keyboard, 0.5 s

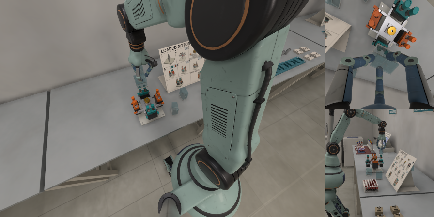R -109 413 435, -3 100 -2, -92 -4 -39, 32, tips 0 -21 144, 23 12 145, -22 12 145. Base. Camera 665, 0 87 50, 100 0 0

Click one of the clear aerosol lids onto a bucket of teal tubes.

> f41 x15 thumb 0 -1 0 index -1 0 0
